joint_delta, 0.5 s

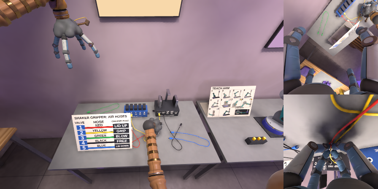R joints 92 -18 -96 93 -39 -67 -5, 678 -153 29, 48 -31 -82, 87 28 40, 11, tips 0 -15 178, 17 1 177, 0 15 178, -15 0 178. L joints 46 106 -78 76 -77 105 -56, 765 337 657, 0 0 -100, 0 -100 0, 195, tips 0 110 179, 110 0 179, 0 -110 179, -110 0 179. Torso joints 516. Base. Camera 119 1 964, 72 -3 -70, -4 -100 0

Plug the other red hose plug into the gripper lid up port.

R481561500523608516403501t500500500i500499501m500500500r499500500 B500500500
